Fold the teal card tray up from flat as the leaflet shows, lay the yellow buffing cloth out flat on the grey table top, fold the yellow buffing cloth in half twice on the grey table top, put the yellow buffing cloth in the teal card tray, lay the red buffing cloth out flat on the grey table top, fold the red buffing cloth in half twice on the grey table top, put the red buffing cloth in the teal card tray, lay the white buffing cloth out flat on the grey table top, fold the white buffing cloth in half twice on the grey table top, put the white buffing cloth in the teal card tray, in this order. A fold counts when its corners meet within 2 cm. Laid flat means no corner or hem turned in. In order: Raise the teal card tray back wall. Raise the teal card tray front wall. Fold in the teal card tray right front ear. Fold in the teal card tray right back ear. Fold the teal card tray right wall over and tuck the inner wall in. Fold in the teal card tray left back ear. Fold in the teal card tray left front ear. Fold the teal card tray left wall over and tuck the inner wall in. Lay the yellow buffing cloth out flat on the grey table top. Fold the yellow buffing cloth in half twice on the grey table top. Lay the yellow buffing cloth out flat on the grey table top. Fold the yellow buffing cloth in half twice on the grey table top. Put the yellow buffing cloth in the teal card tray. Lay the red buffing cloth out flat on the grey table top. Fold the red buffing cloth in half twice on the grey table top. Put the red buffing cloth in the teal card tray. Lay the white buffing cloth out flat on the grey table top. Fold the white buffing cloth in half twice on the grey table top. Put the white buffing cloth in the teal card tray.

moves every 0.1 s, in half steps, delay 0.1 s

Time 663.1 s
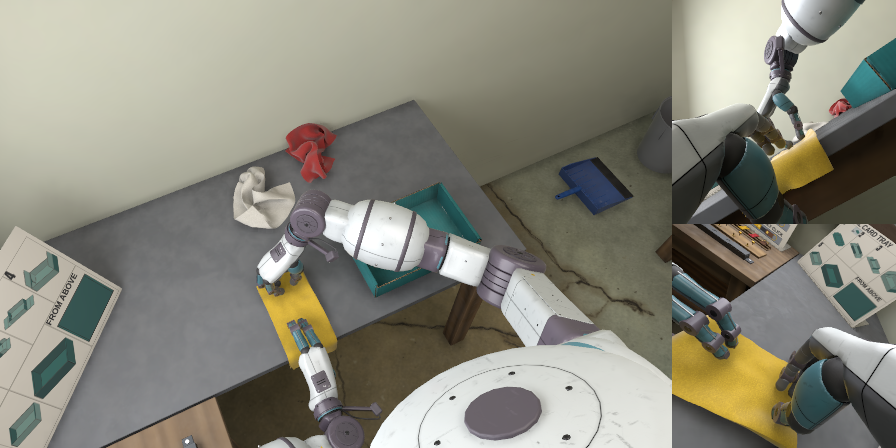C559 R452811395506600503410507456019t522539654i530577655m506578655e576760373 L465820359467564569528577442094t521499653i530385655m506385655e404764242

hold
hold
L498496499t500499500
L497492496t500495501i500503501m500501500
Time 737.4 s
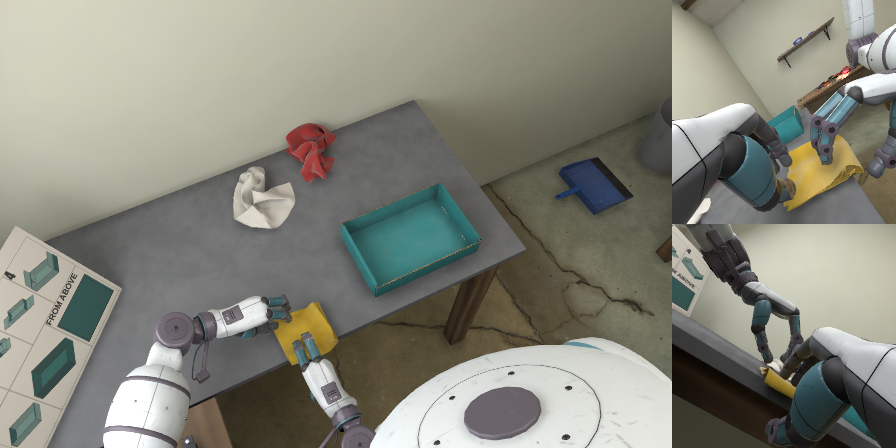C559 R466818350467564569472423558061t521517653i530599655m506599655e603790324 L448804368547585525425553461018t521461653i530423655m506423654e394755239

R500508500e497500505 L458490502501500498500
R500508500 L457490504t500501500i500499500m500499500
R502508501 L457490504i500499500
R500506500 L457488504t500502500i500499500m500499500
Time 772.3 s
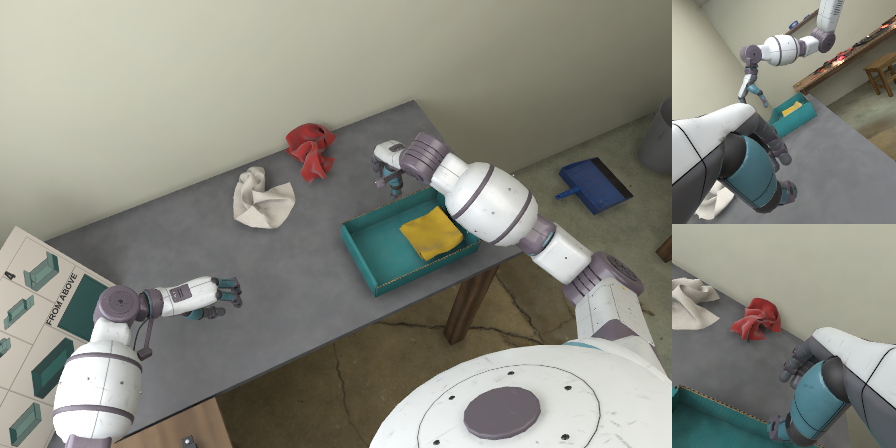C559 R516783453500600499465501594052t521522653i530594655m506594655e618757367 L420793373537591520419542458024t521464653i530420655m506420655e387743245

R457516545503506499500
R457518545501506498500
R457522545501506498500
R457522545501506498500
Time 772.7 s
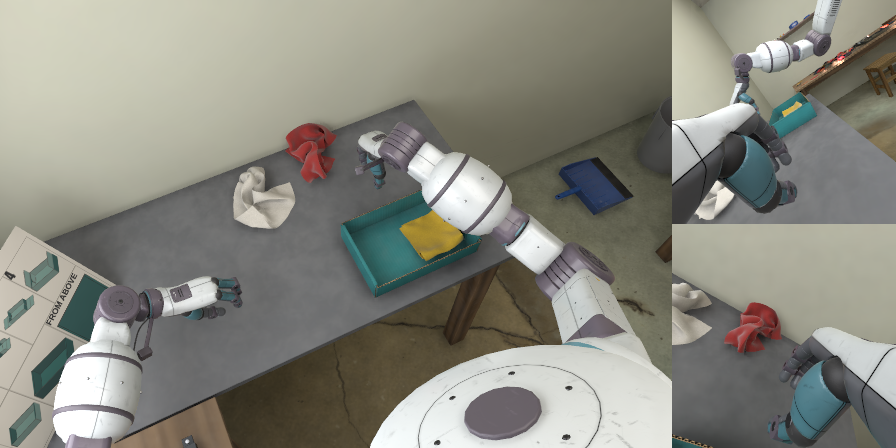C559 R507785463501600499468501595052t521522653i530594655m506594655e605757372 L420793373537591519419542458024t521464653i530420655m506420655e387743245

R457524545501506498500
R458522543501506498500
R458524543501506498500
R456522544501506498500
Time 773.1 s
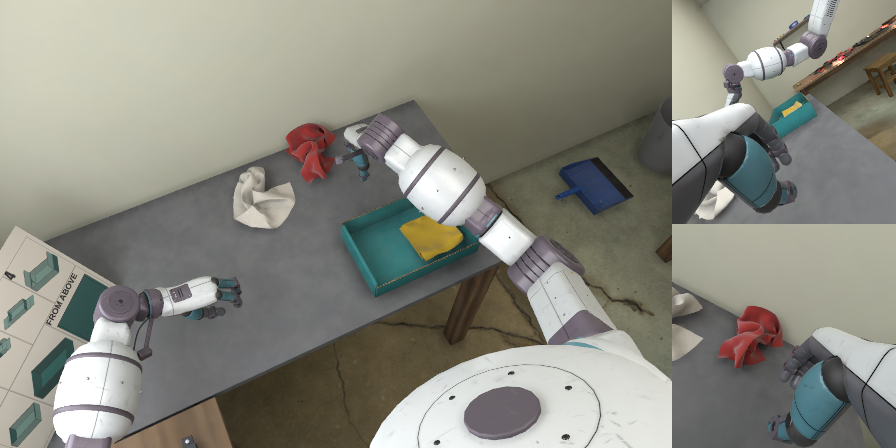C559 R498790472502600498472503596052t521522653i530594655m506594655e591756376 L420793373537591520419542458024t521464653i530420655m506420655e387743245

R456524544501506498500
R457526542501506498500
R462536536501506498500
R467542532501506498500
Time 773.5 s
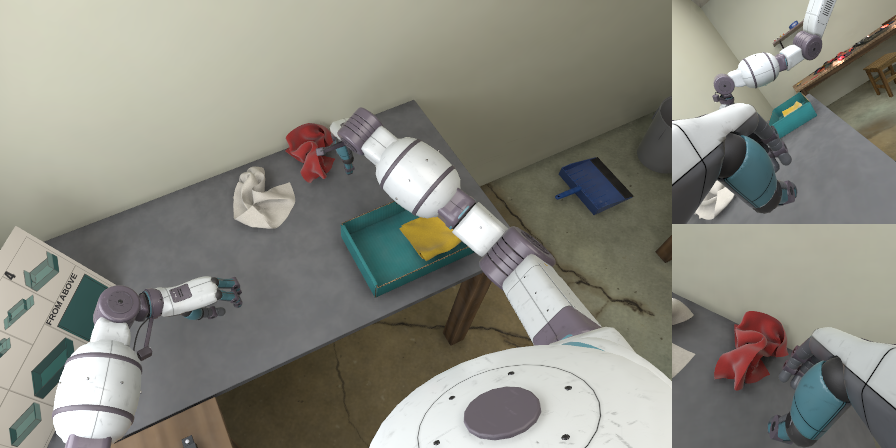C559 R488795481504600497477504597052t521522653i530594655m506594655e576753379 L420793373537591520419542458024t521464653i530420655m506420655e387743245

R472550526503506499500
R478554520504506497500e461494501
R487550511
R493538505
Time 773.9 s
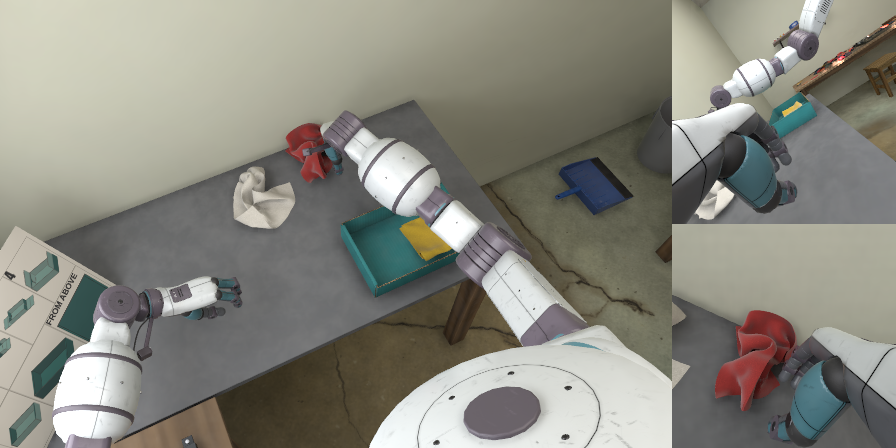C559 R482805487506600496481505598052t521522653i530594655m506594655e565750380 L420793373537591519419542458024t521464653i530420655m506420655e387743245

R499520502
hold
hold
hold
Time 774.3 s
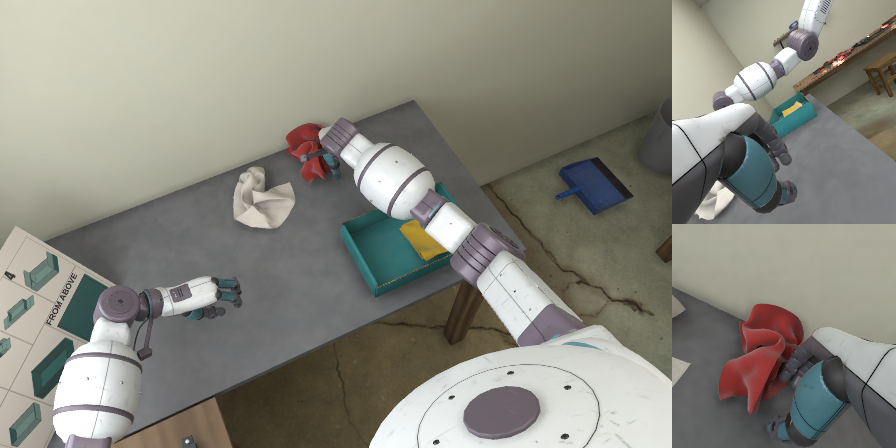C559 R481810488506600497481504598052t521522653i530594655m506594655e563751380 L420793373537591520419542458024t521464653i530420655m506420655e387743245

R500504500
hold
R499504497
R497504496
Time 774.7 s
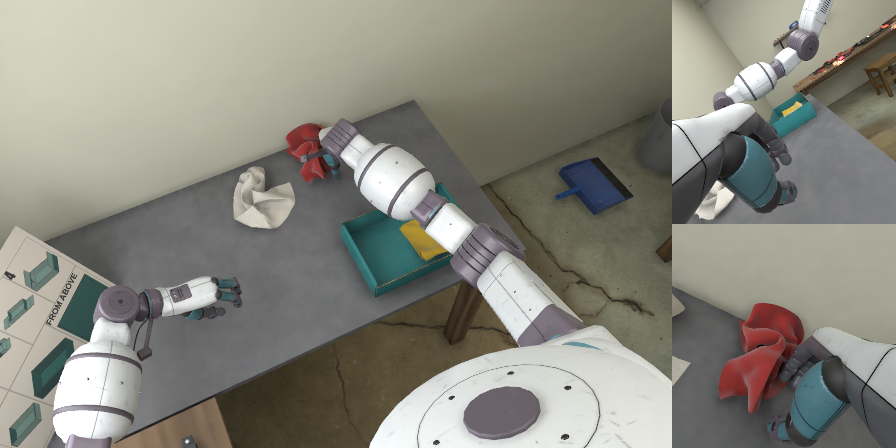C559 R481810488506600497481504598052t521522653i530594655m506594655e563751380 L420793373537591520419542458024t521464653i530420655m506420655e387743245

R497506496
R497504496
R499504497
hold
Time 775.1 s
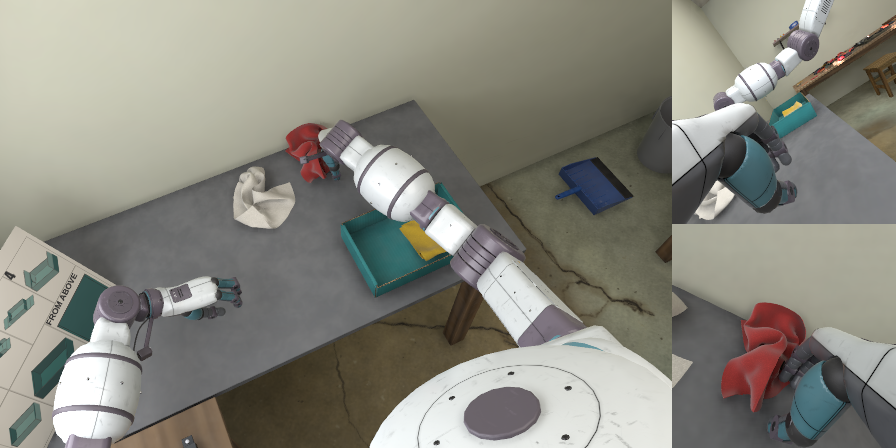C559 R481811487506600498481503598052t521522653i530594655m506594655e563751379 L420793373537591520419542458024t521464653i530420655m506420655e387743245

hold
hold
R500504500
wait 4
R503504499
R507504495500502500500i500501500
R512504491
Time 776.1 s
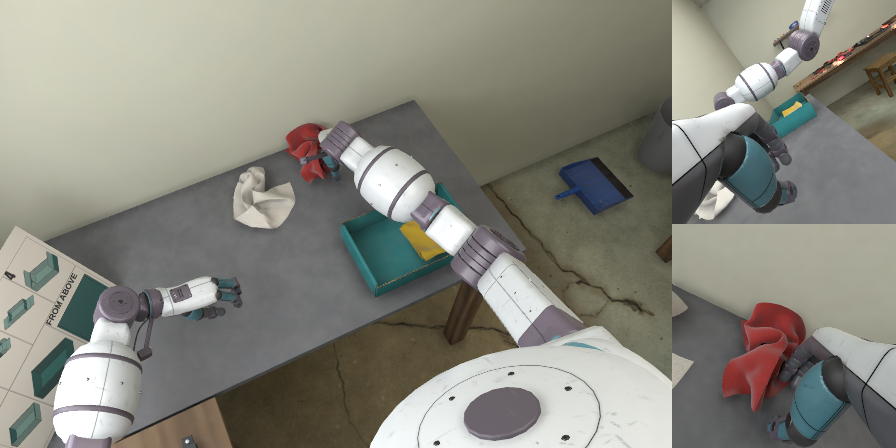C559 R481811487505600498482503598052t521522653i530595655m506594655e564752379 L420793373537591520420542458024t521464653i530420655m506420655e387743245

R517504486498504499500
R519502485i500499500
R520502484496504498500
R518504483498506499500
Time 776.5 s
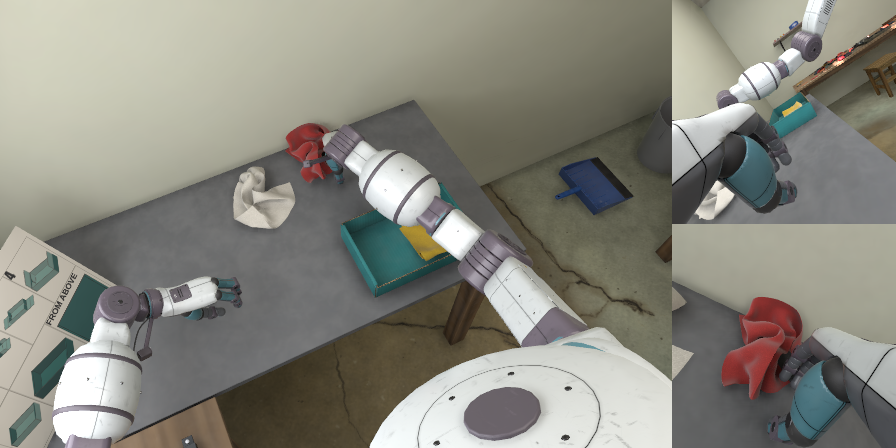C559 R484811484505600498483503599053t521521653i530595654m506594655e567754378 L420793373537591520420542458024t521464653i530420655m506420655e387743245

R517504482498506499500i500498500
R515502481498506499500
R515502481498506499500
R511502479498508499500
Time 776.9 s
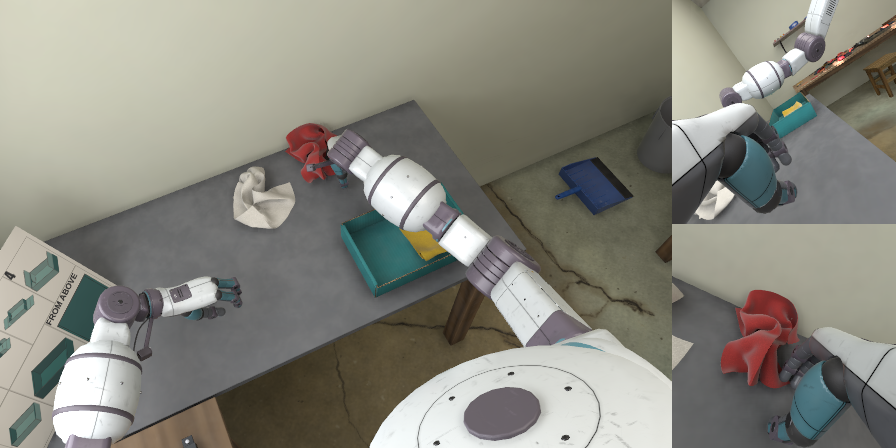C559 R487811480505600497488503599052t521521653i530594655m506594655e571757376 L420793373537591520420542458024t521464653i530420655m506420655e387743245

R510504478498508499500
R506504476498508499500
R504502475498508499500
R503502474499508497500
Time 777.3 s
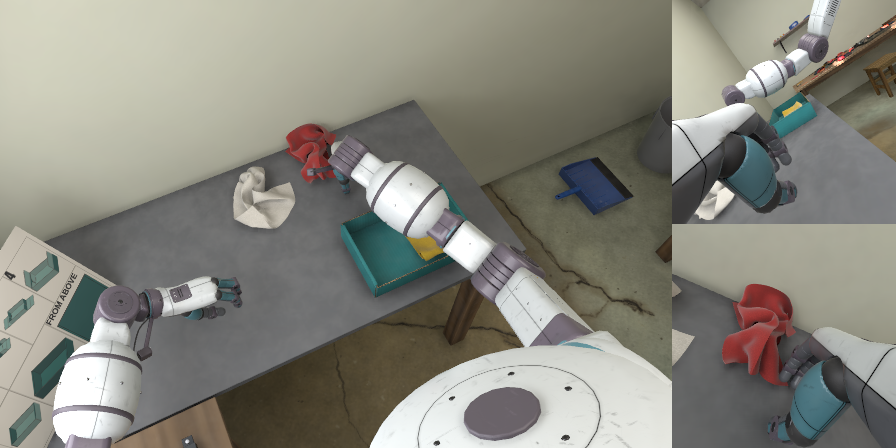C559 R489811475505600497493503600052t521521653i530594655m506594655e574760374 L420793373537591520420542458024t521464653i530420655m506420655e387743245

R502504476499508497500
R497504476498508499500
R496504478498506499500
R495504477498506499500
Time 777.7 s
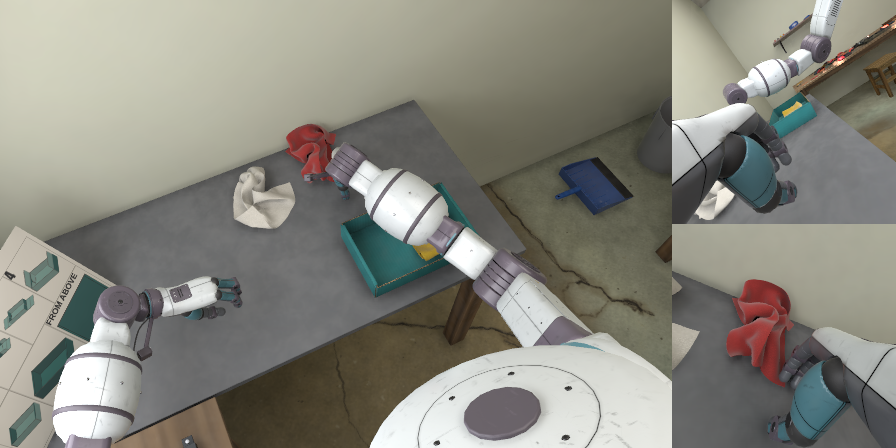C559 R489811470505600497499503600052t521521653i530594655m506594655e575762371 L420793373537591520419542458024t521464653i530420655m506420655e387743245

R493504476498506499500
R490504476498506499500
R487504477498506499500
R486504479i500499501
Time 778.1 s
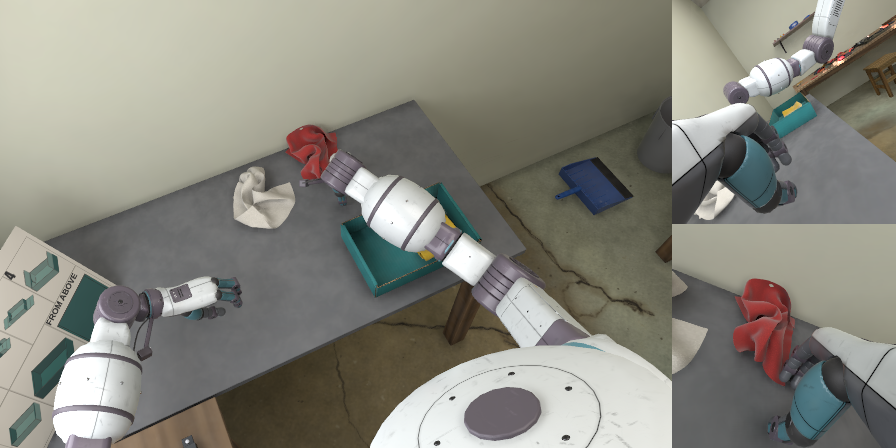C559 R487811465505600497504503600052t521521653i530594654m506594655e574765369 L420793373537591520419542458024t521464653i530420655m506420655e387743245

R486504479498504499500
R487504477498506499500
R486506476498506499500
R486506476498506499500i500499499
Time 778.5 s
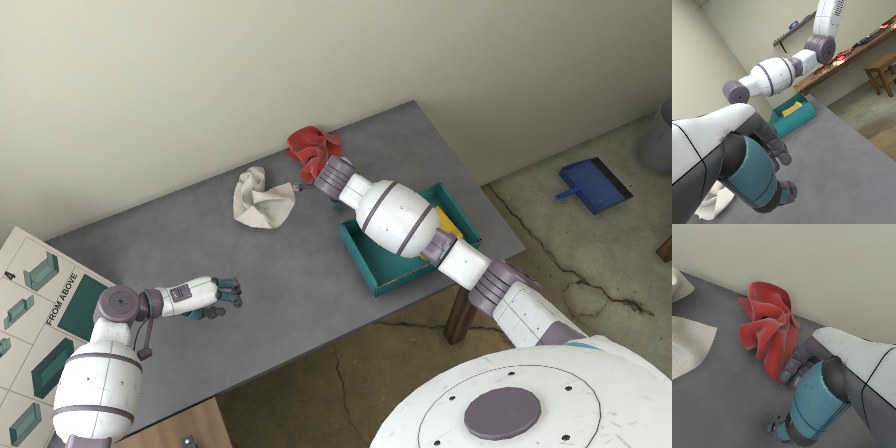C559 R484811461505600497508503600053t521521653i530595655m506594655e573766367 L420793373537591520419542458024t521464653i530420655m506420655e387743245

R486504476
R488504480498504499500i500499499
R490504485497504501500
R494502490i500499500
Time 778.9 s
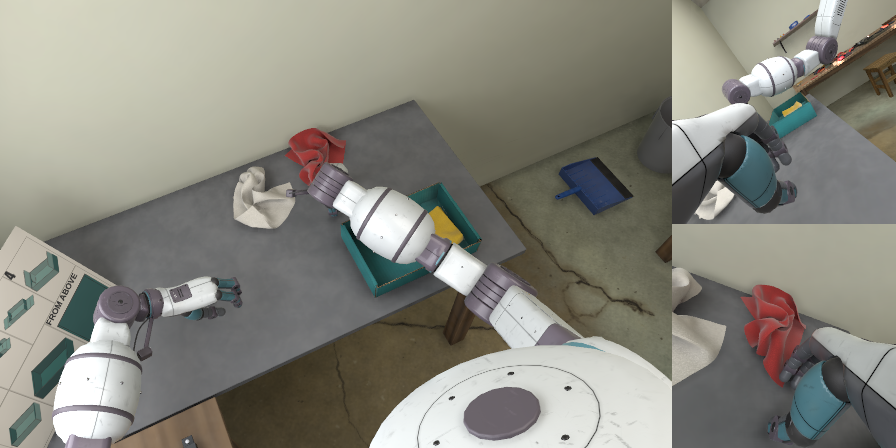C559 R482811457505600497511503599052t521521653i530594654m506594655e571767366 L420793373537591520419542458024t521464653i530420655m506420655e387743245

hold
R498504499498500499500
Ri501498500
hold
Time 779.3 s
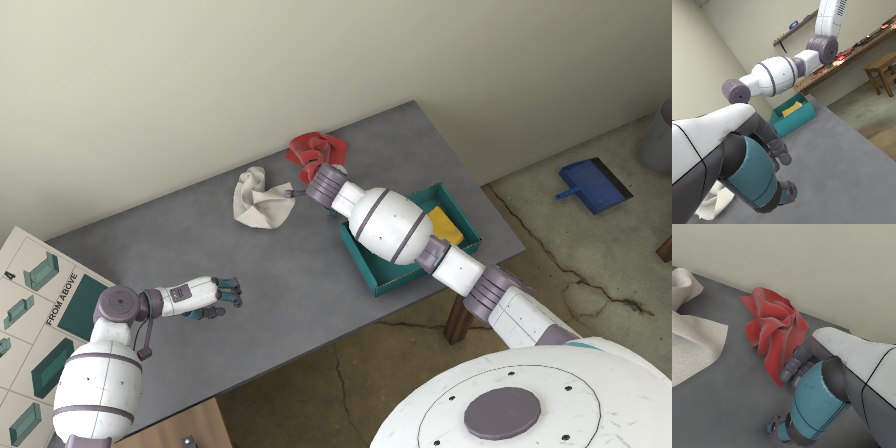C559 R482811456505600496511503599052t521521653i529594654m506594655e570768365 L420793373537591520419542458024t521464653i530420655m506420655e387743245

hold
R496504495
R494504490
R489504483
R485504478
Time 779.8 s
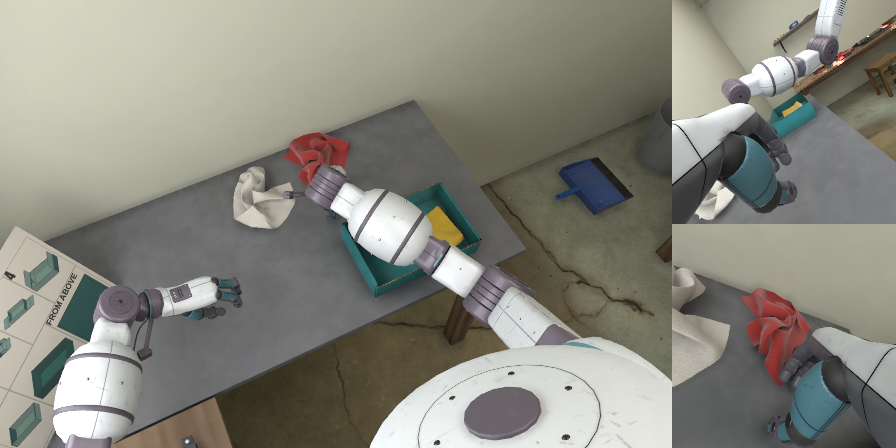C559 R481811455505600496511503599052t521521653i530594654m506594655e570768365 L420793373537591520419542458024t521464653i530420655m506420655e387743245

R480504473498502499500
R481504472i500499500
R480504471
R480504471
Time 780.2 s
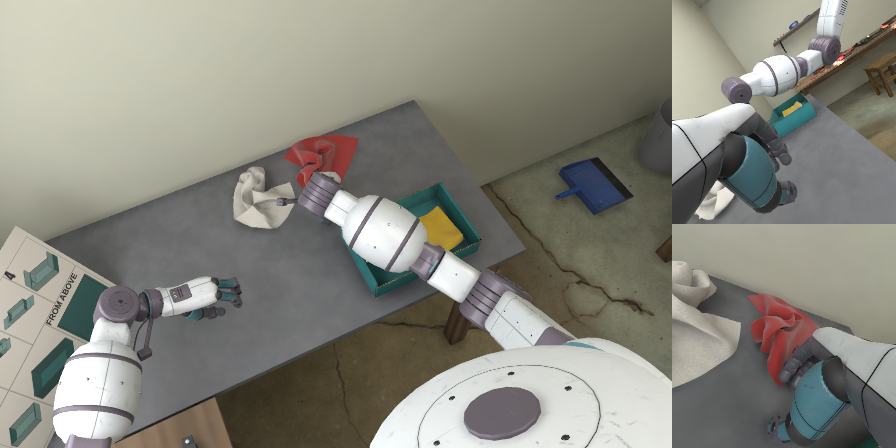C559 R477811450505600496512503599052t521521653i530594654m506594655e568770363 L420793373537591520419542458024t521464653i530420655m506420655e387743245

R482504470i499499500
R484504471
R482504470498500499500
R482504470
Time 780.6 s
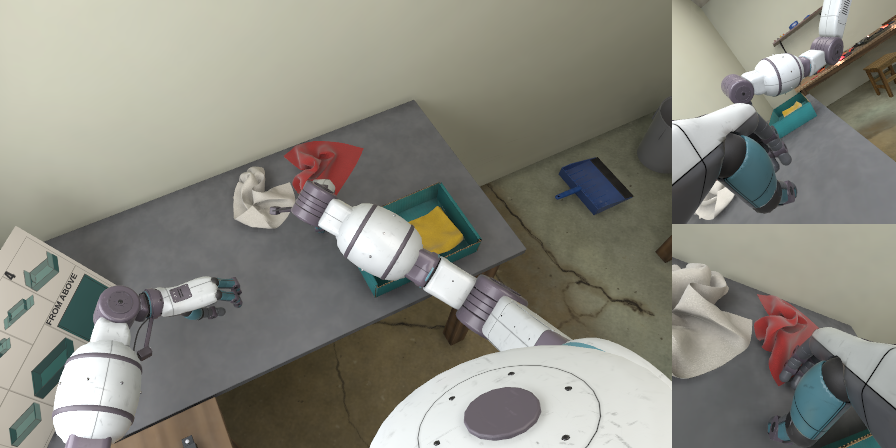C559 R473811443505600496512503599052t521521653i529594654m506594655e566772360 L420793373537591520419542458024t521464653i530420655m506420655e387743245

R484504471
R485504469i501498501
R486504467498498499500
R488504468
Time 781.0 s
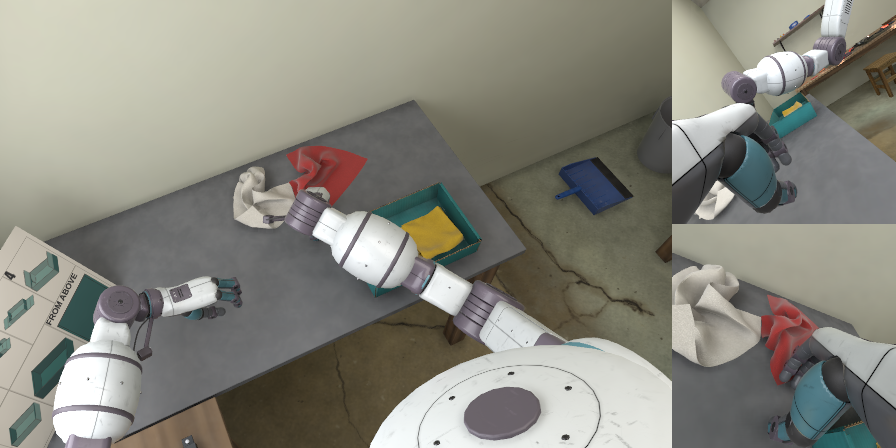C559 R470811438505600496512503599053t521521653i529595655m506594655e565773358 L420793373537591520419542458024t521464653i530420655m506420655e387743245

R489504469498496499500
R490504467i500497499
R490504467498496499500
R491504466498496499500
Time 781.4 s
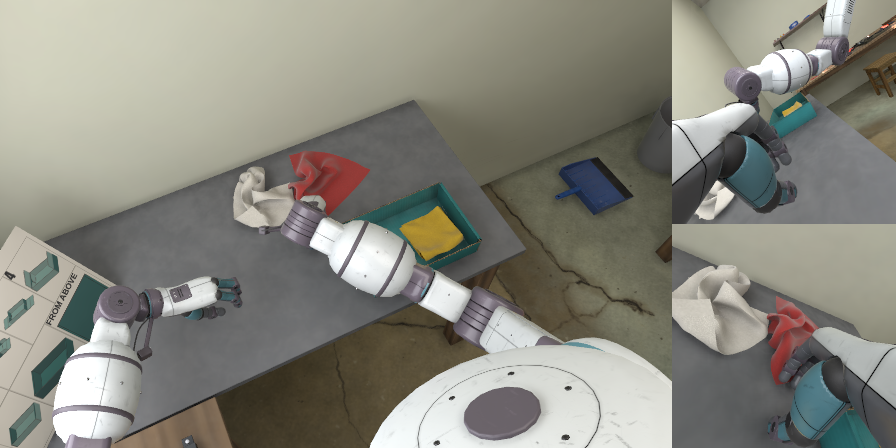C559 R468811431506600496510503599052t521521653i530593655m506594655e565775356 L420793373537591520419542458024t521464653i530420655m506420655e387743245

R493502467498496499500
R493502467498496499500
R490502467498496499500i501500500
R492502468498496499500
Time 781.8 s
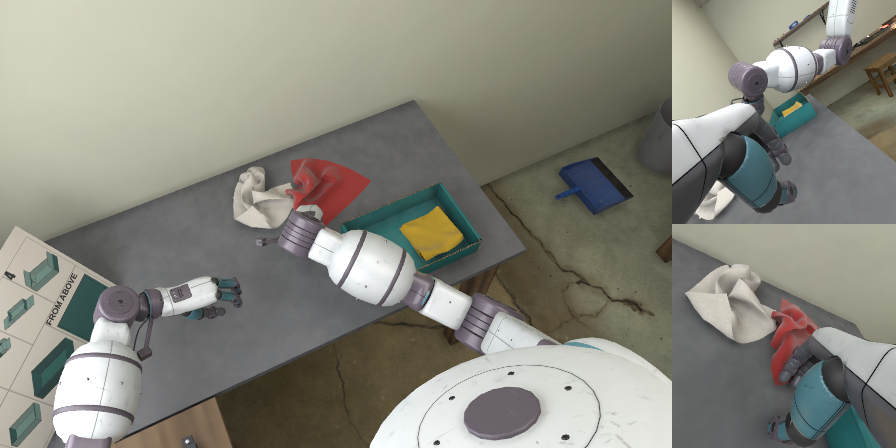C559 R467811424506600496507503600052t521521653i530593655m506594655e565777353 L420793373537591520419542458024t521464653i530420655m506420655e387743245

R493502467498496499500
R496502466497496501500
R496502466497494501500i499500500
R496504466498492499500
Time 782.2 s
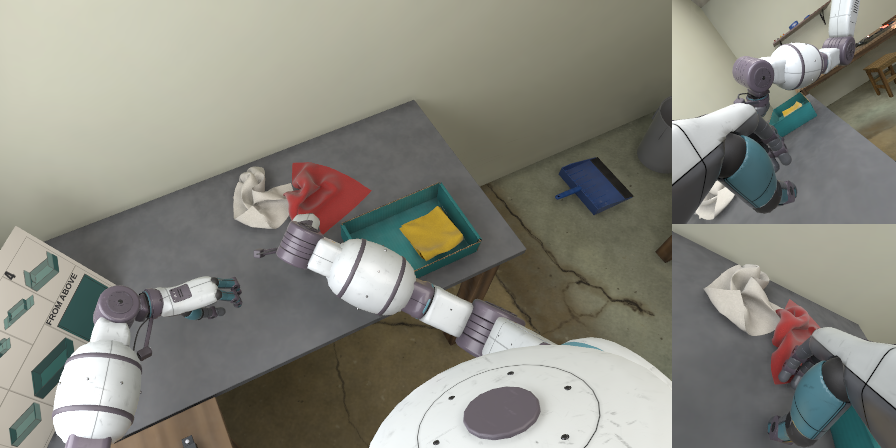C559 R465811417506600496504504600052t521521653i531594655m506594655e566779351 L420793373537591520419542458024t521464653i530420655m506420655e387743245

R496502466498492499500
R498502467498492499500
R498502467498492499500
R498504467498492499500
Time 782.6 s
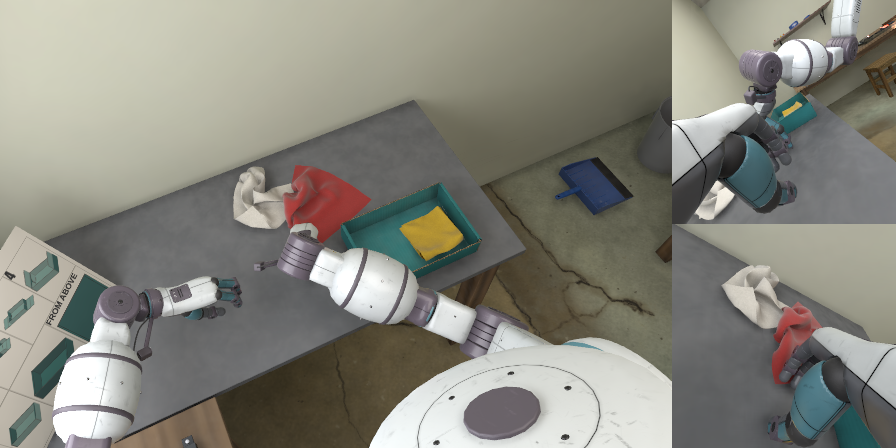C559 R465811411507600496498504600052t521521653i530594655m506594655e568781348 L420793373537591520419542458024t521464653i530420655m506420655e387743245

R499502468498492499500
R500502466497492501500
R500502466499492502500
R500502466500492500500
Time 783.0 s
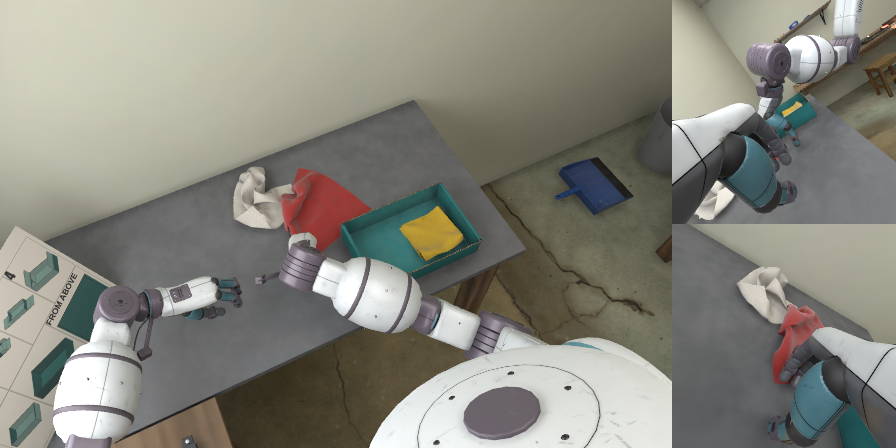C559 R464811403506600497492504600052t521521653i530594655m506594655e571783345 L420793373537591520420542458024t521464653i530420655m506420655e387743245

R499502468498492499500
R498502467498492499500
R498502467498492499500
R498502467498492499500
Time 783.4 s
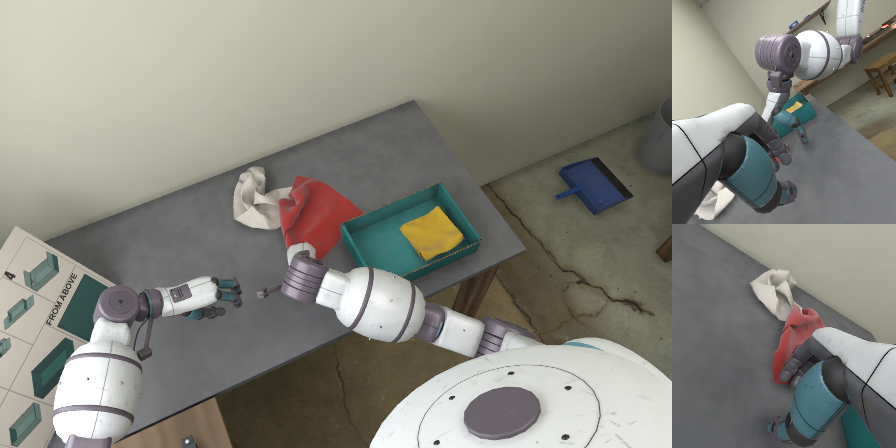C559 R464811396507600497486504599052t521521653i530594655m506594655e573784343 L420793373537591520419542458024t521464653i530420655m506420655e387743245

R498504467498492499500
R497502469498492499500
R495502468498494499500
R495504468500494500500
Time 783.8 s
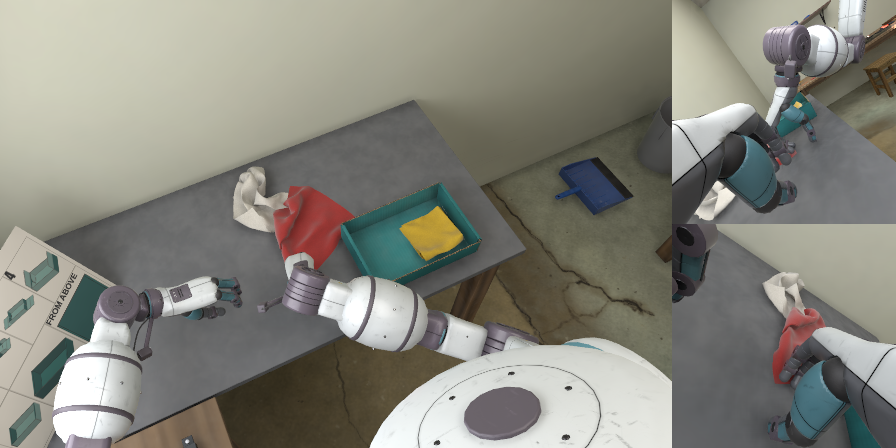C559 R464811390507600497481504598052t521521653i530595655m506594655e574785341 L420793373537591520419542458024t521464653i530420655m506420655e387743245

R493504467
R492502468498496499500i501498499
R490502467498496499500
R489502469498496499500
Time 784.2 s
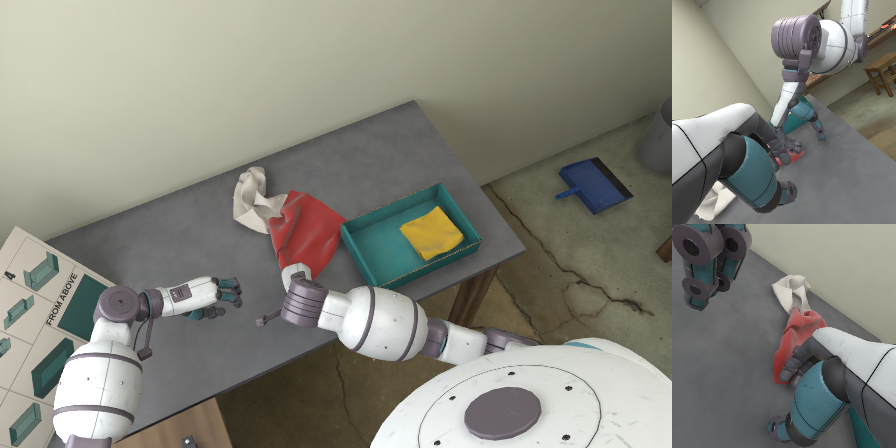C559 R462811383507600498478504598052t521521653i530593654m506594655e574787339 L420793373537591520419542458024t521464653i530420655m506420655e387743245

R488502468498496499500
R489502467498496499500i500500501
R490502467500496500500
R490504467500496500500i500500501
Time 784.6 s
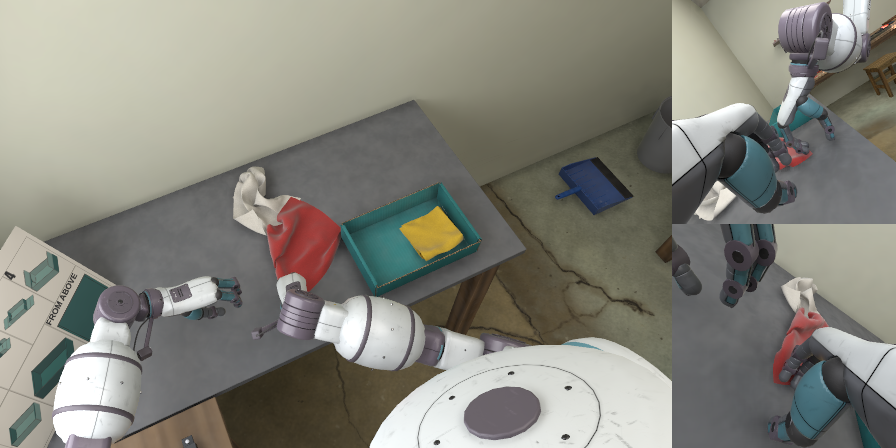C559 R460811376507600498476504597052t521521653i530594654m506594655e572788336 L420793373537591520419542458024t521464653i530420655m506420655e387743245

R492504473498496499500
R494504478
R496504486498498499500i500498500
R498504492
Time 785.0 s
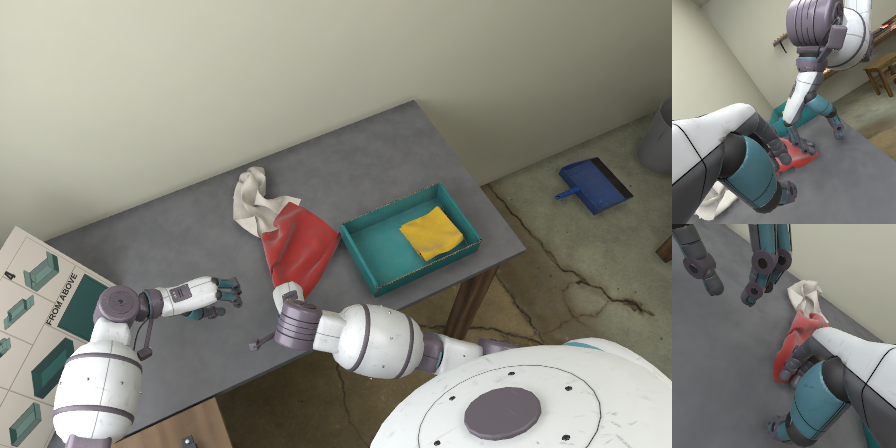C559 R458811371507600498474504596053t521521653i530595655m506594655e572789334 L420793373537591520419542458024t521464653i530420655m506420655e387743245

Ri500497500
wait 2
Ri500497499
R500498500497498501500 L500500500499496502500t500501500i500499500m500499500
R503484499498498504500i500497499 L503498499496490503500
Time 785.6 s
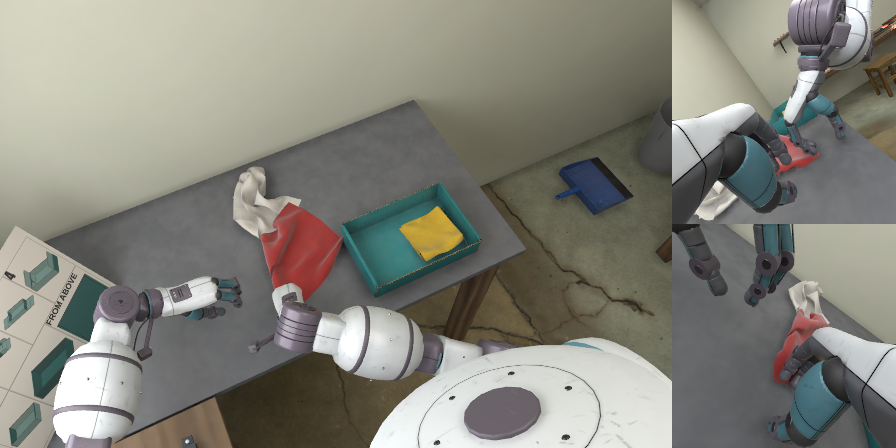C559 R458811371507600498473504596053t521521653i530595655m506594655e571789334 L420793373537591520419542458024t521464653i530420655m506420655e387743245

R507466504499496506500i500499500 L505496496493482505500t500503500i500498500m500497500e487482474
R515454510498494508500i500501501 L508494493489474508500i500498500m500498500
R523452520499492506500i500502501 L509492491489470508500i500498500m500498500
R534460525498490504500 L511494492489470508500t501502500i500498500m500498500
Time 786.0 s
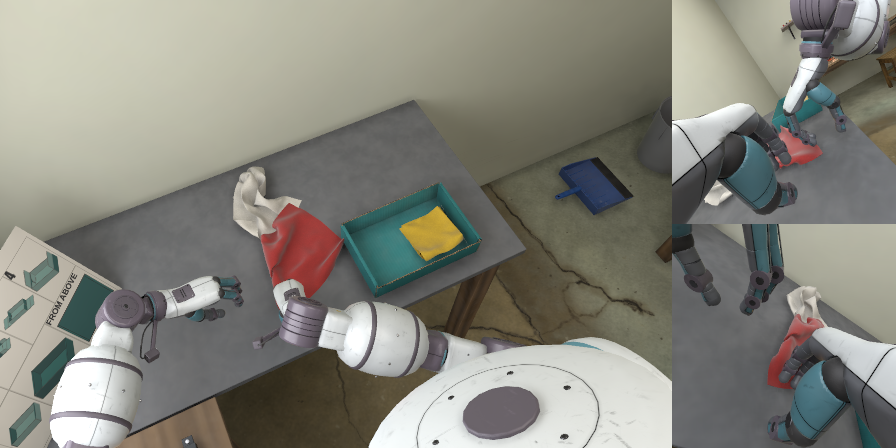C559 R460803372503600497470504595052t521521653i530593655m506594655e575788336 L421793372530594518425535443030t521467653i530417655m506417655e383739239

R539464528499488502500e540484531 L508494493488470509500i500498500m500498500
R543466530500490500500 L510494494488468509500t500503500i500497500m500497500
R544468533500490500500 L508494493489468508500t500502500m500498500
R546470532498490499500 L509496491489470508500t500503500i500497500m500497500
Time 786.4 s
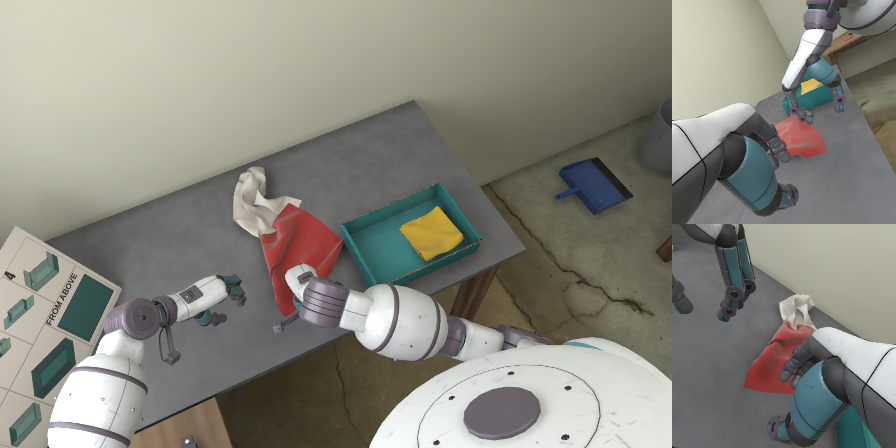C559 R467797377502600497463503593052t521521653i530594655m506594655e582785340 L422792371521597516436525427034t521469653i530415655m506415655e381734235

R545468531498488499500 L508494493490470510500
R544468533500488500500e545478531 L510494494488468509500t500504500i500497500m500497500e487474495
R544468533500490500500 L510496494488468509500t500502500
R545468534498490499500 L509494496488470509500t500504500i500497500m500497500
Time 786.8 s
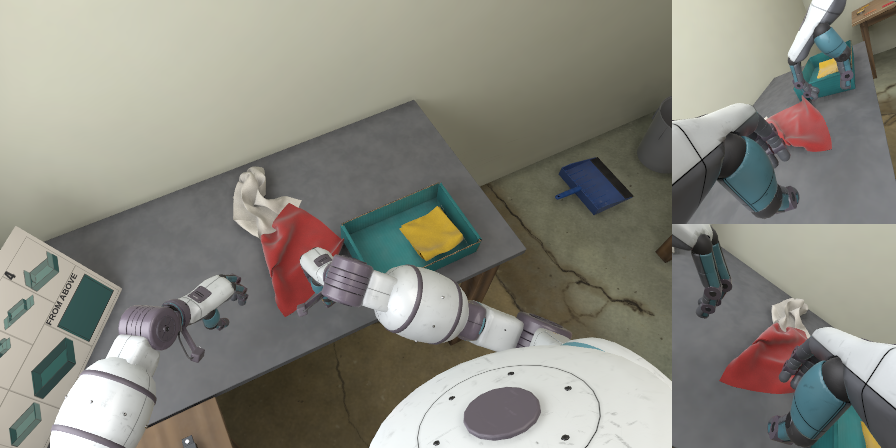C559 R476790383502600497455503589052t521521653i530594655m506594655e591782346 L424791369511599511454515413040t521472653i530412655m506411655e378729232

R540472531500490500500 L510494494488470509500t500502500
R532480524500492500500 L509494496488468509500t500504500i500497500m500497500
R522488514 L515498497489468508500t500502500
L521500500490468506500t500503500i500497500m500498500
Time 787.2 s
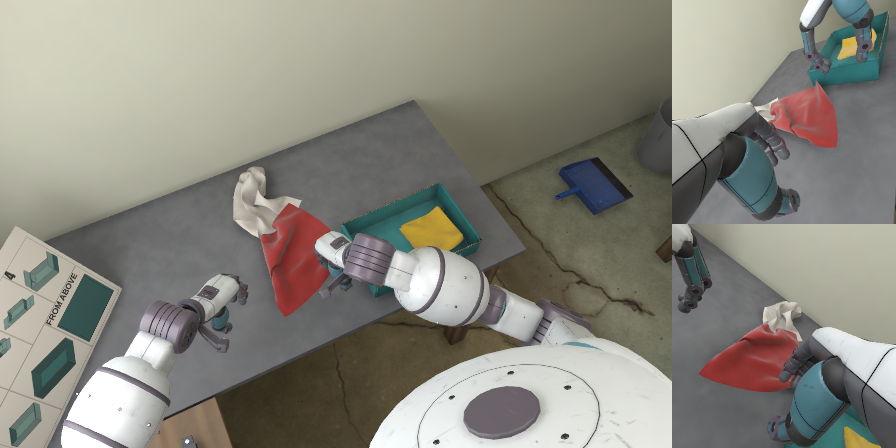C559 R485784390502600497449503586052t521521653i530594655m506594655e600778350 L425790368503600504474504404047t521476653i530408655m506408655e378729234

L530506500491466504500
L538508502494466503500i500499500m500499500
L539508503495470502500
L534506505497476501500
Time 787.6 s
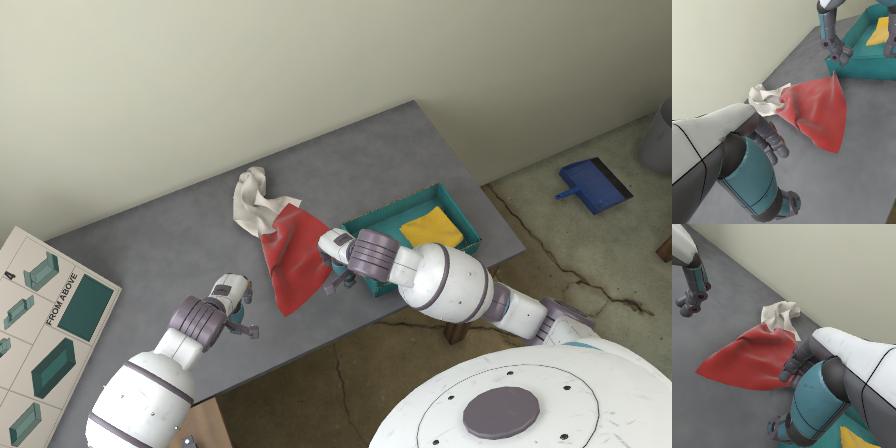C559 R486783390502600497449504586052t521521653i530594655m506594655e601777350 L431790368500600498498498400052t521478653i530406655m506406655e381734238

L521506503497484501500e511514517
L511504501
hold
hold
